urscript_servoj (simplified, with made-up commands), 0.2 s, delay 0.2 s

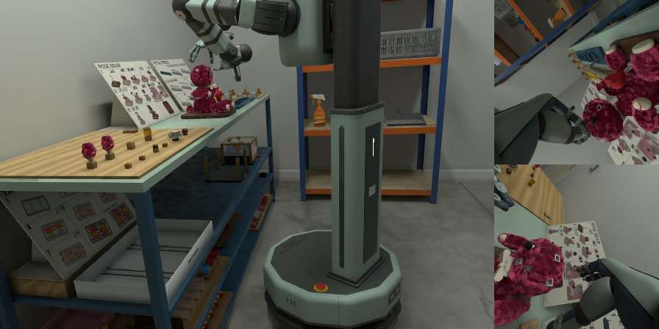R joints 108 8 62 43 31 -41 -104, 680 -19 1024, 24 6 -97, 24 96 12, 81, tips 12 -10 103, 17 89 104, 4 89 105, -11 90 102. L joints 107 21 42 127 -39 78 -169, 521 35 989, 91 34 -24, -35 94 -1, 0, tips 12 -33 105, 14 -42 105, 5 -36 62, -9 -34 55. Torso joints 709. Base. Camera -676 1108 1026, 67 -68 -28, -72 -69 -7
right: servoj([1.8860, 0.1399, 1.0903, 0.7528, 0.5470, -0.7172, -1.8101])
right: rq_move(0)
right: set_thumb([0.012, -0.010, 0.103])
right: set_index([0.017, 0.089, 0.104])
right: set_middle([0.004, 0.089, 0.105])
right: set_ring([-0.011, 0.090, 0.102])
left: servoj([1.8698, 0.3612, 0.7303, 2.2176, -0.6783, 1.3654, -2.9449])
left: rq_move(255)
left: set_thumb([0.012, -0.033, 0.105])
left: set_index([0.014, -0.042, 0.105])
left: set_middle([0.005, -0.036, 0.062])
left: set_ring([-0.009, -0.034, 0.055])
set_torso([0.709])
set_base([0.000, 0.000, 0.0000])

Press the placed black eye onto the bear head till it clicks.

right: servoj([1.7571, -0.1508, 0.7216, 0.2716, 0.2997, -1.0496, -1.5742])
right: set_thumb([0.013, -0.010, 0.103])
right: set_index([0.018, 0.089, 0.104])
left: servoj([1.8811, 0.1220, 0.6720, 2.0357, -0.5275, 1.5516, -2.7195])
left: set_thumb([0.016, -0.064, 0.088])
left: set_index([0.020, -0.013, 0.087])
left: set_middle([0.005, -0.036, 0.059])
left: set_ring([-0.009, -0.034, 0.052])
set_torso([0.708])
set_base([0.000, 0.000, 0.0001])
